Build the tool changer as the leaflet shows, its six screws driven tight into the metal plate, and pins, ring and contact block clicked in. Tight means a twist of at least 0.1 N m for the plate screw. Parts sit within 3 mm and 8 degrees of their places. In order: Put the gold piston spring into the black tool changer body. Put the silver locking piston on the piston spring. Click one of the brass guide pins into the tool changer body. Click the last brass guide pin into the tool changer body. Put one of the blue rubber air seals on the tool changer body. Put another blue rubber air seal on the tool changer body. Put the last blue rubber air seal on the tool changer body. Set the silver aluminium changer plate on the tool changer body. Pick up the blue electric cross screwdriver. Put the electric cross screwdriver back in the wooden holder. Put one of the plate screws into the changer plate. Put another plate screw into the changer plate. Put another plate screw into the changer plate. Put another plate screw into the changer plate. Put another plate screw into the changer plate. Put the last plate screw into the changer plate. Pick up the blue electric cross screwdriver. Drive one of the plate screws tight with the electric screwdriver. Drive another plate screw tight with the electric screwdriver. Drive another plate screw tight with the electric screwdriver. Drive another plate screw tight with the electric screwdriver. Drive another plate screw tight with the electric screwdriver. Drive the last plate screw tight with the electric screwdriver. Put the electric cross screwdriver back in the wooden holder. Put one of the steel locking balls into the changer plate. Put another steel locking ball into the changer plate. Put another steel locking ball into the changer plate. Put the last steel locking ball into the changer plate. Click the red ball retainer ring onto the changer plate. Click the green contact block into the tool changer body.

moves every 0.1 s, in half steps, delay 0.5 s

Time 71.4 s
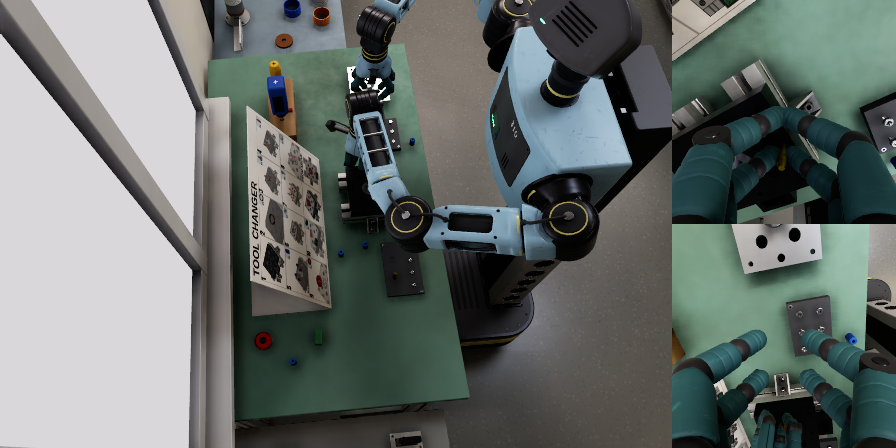C566 R517771461502600500600498491026t519479631i519521631m481521631r481479631e565713522 L509791420496600496545505589000t519504629i519495630m481489631r481508631e533734351

L501502498
L501500498
L501498498
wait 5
L501498498
hold
hold
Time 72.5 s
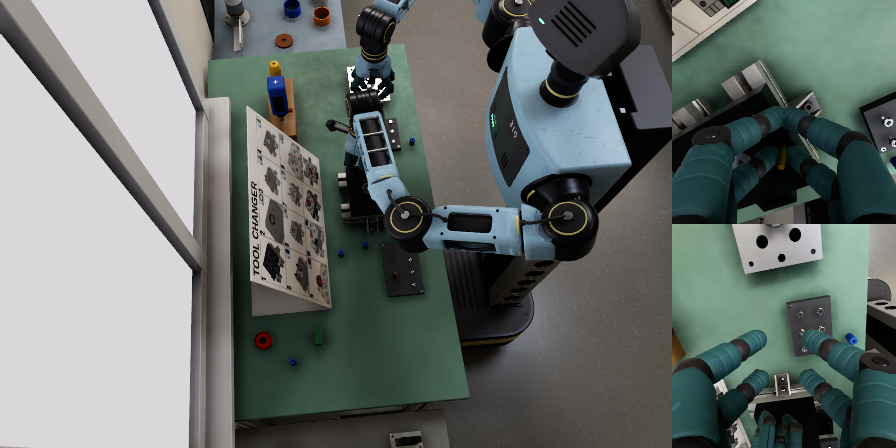C566 R517771461502600500600498491026t519479631i519521631m481521631r481479631e565713522 L508791420496600496545505589000t519504629i519495630m481489631r481509631e533734350

L500496497
hold
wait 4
L502498497
hold
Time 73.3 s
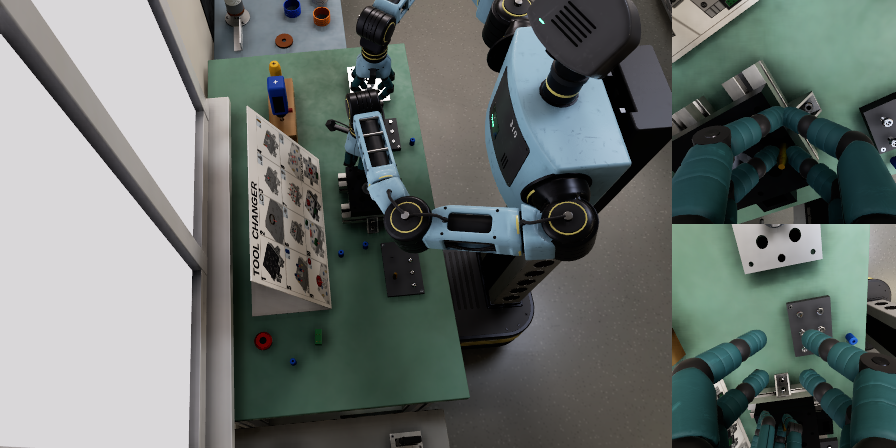C566 R517771461502600500600498491026t519479631i519521631m481521631r481479631e565713522 L508791420496600496545505589000t519504629i519495630m481489631r481509631e533734350

hold
L501498498
hold
L502498497
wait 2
Lt500481488i500530478m500535476r500466476
Lt500489493i500520487m500525485r500476485
Lt500504499i500500497m500505496r500496496
Lt500514502i500487501m500492500r500509500
Lt500513502i500486502m500490500r500511500
L503498500m500490500r500511500
